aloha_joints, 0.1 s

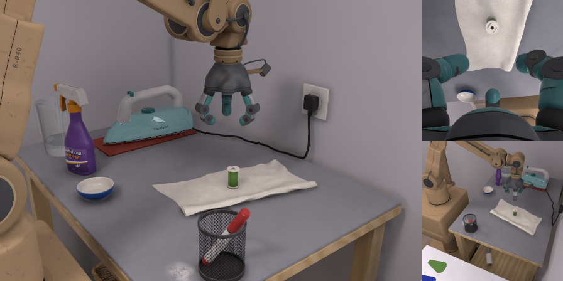R joints -10 23 116 0 90 139, 564 98 1044, 0 0 -100, -62 -79 0, 63, tips 0 -42 116, 36 21 116, -36 21 116. Torso joints 80. Camera -31 -618 1355, 57 74 -37, 79 -61 0
[-0.181, 0.400, 2.032, 0.002, 1.571, 2.418, 0.47, 0.000, -0.042, 0.116, 0.036, 0.021, 0.116, -0.036, 0.021, 0.116, 0.080]

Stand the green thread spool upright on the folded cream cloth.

done
